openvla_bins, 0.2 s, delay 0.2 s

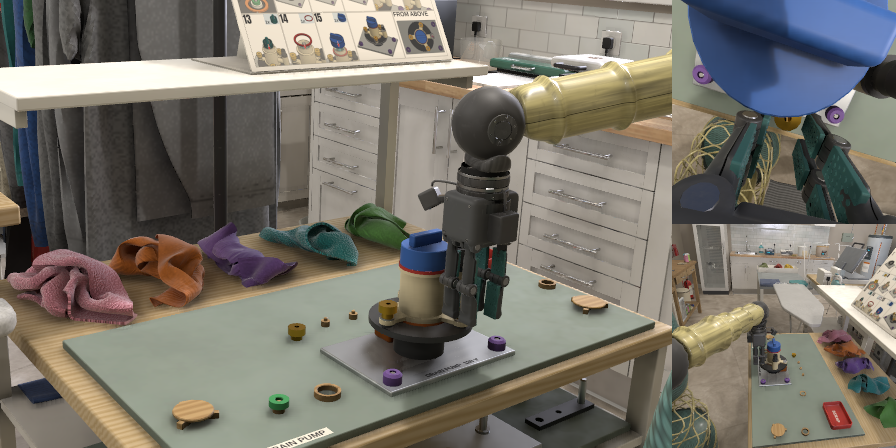R 173 100 1134, -3 95 30, 79 -16 59, 32. Camera 533, 3 -95 -30

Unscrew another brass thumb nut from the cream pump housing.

127 128 128 127 147 134 72
